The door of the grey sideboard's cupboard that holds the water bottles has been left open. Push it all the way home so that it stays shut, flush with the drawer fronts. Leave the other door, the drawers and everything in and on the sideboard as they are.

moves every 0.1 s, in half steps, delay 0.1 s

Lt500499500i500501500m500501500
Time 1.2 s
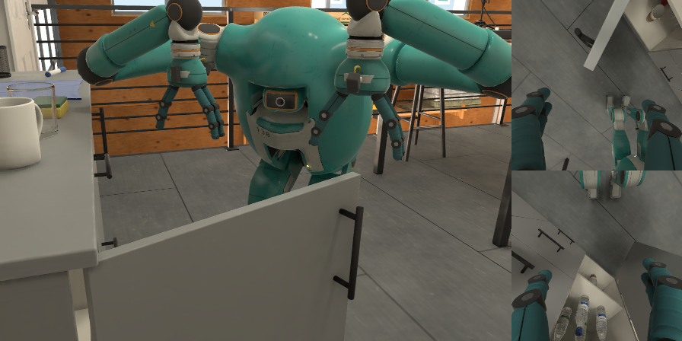C520 R465562490500600500590500457126t500425646i512574647m488574647e407534526 L544555442500600500410500544126t500575645i512426647m488426647e612525457

L502500485503500503500t500491500i500509500m500509500
L506498461505502511500t500488500i500512500m500512500e517486510
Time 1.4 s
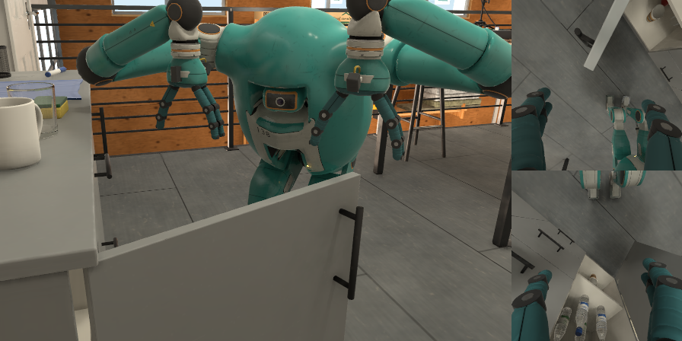C520 R465562490500600500590500457126t500425646i512574647m488574647e407534526 L545555441499600501410499544126t500572646i512429647m488429647e612526457

L509500440509502516500t500489500i500511500m500511500e524474514
L511500425512502522500t500492500i500511500m500511500e513478509
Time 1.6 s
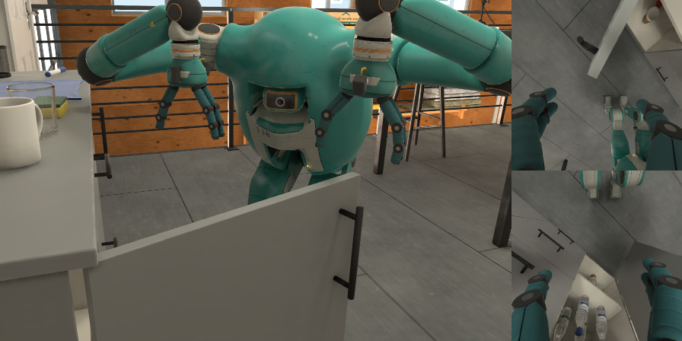C520 R465562490500600500590500457126t500425646i512574647m488574647e407535525 L545555434493600504411492545109t500564646i512438647m488438647e614523458

L510502413513502525500t500493500i500511500m500511500
L508508407514504527500t500494500i500511500m500511500
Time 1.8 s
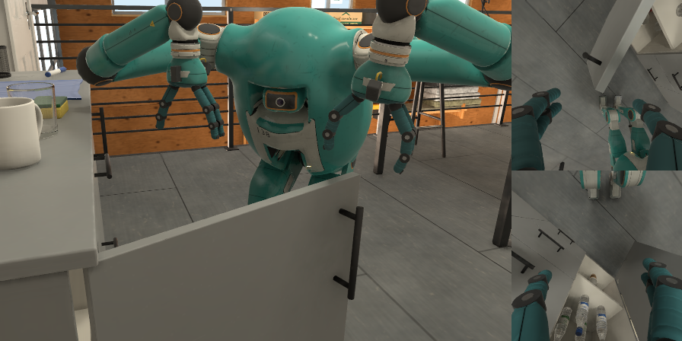C520 R465561490500600500590500457126t500425646i512574647m488574647e407534526 L546555425483598510413481544098t500559646i512444647m488444647e614522459

L502520408514504527500t500494500i500511500m500511500
L498526409514504529500t500494500i500511500m500511500
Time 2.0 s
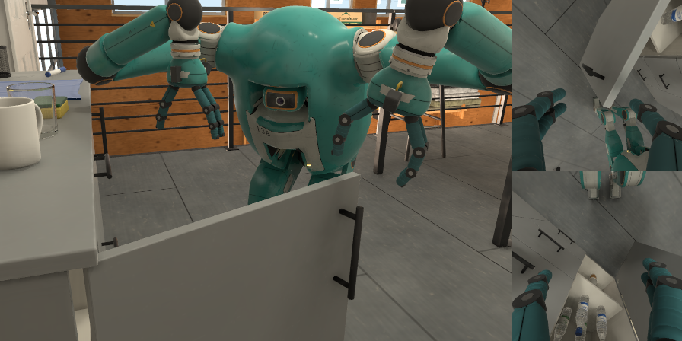C520 R465562490500600500590501457126t500425646i512574647m488574647e407534526 L546557415473595516416469544088t500556646i512451647m488451647e611525457

L490538418514504529500t500493500i500511500m500511500
L481550430514502529500t500492500i500511500m500511500
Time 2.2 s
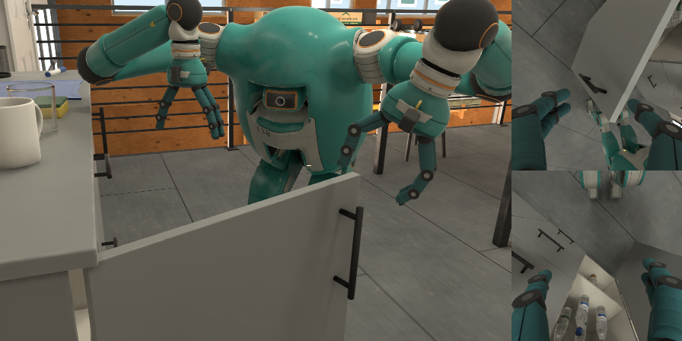C520 R465562490500600500590501457126t500425646i512574647m488574647e407534526 L545561406463590522421457543077t500552646i512457647m488457647e605529454

L471562446514502529500t500491500i500512500m500512500
L461568463514504527500t500491500i500512500m500512500
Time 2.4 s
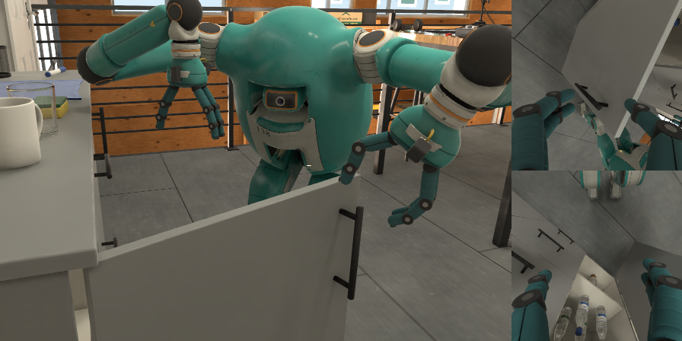C520 R465562490500600500590501457126t500425646i512574647m488574647e407534526 L542567399453584528427446541065t500547646i512464647m488464647e598532451

L448566483513504524500t500491500i500512500m500512500
L439562504511502520500t500490500i500513500m500513500
